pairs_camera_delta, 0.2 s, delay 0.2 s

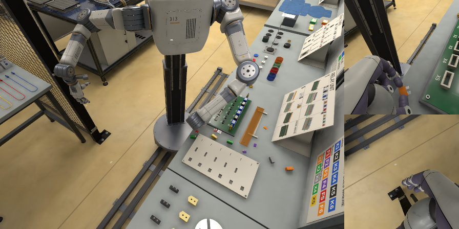R -526 -138 1166, 14 -9 99, -11 99 11, 96, tips 15 -12 123, 21 106 124, 4 106 125, -13 107 122, -28 104 102. L 182 36 1109, 45 45 77, 29 74 -61, 7, tips 18 -31 107, 18 -60 107, 7 -44 68, -10 -41 60, -21 -40 54. Base. Camera 910, -2 -63 -78

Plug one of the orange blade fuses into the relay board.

R: position x=+0 y=+0 z=+0 thumb thumb_x=+0 thumb_y=+0 thumb_z=+0 | L: position x=+12 y=-21 z=-28 rotation rx=-1.7 ry=-15.6 rz=-16.1 grip=-7 thumb thumb_x=+0 thumb_y=-4 thumb_z=-2 index index_x=+0 index_y=+4 index_z=-2 middle middle_x=+0 middle_y=+0 middle_z=-3 ring ring_x=+0 ring_y=-2 ring_z=-3 little little_x=+0 little_y=-1 little_z=-2 | base forward=+0 left=+0 turn_left=+0.0
